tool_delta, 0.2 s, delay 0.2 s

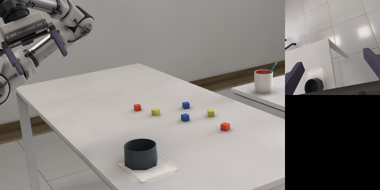R -271 246 1111, 47 74 -48, -85 23 -47, 110. Camera 638, -2 30 95, 100 7 0

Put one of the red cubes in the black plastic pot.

R461416527505494477500
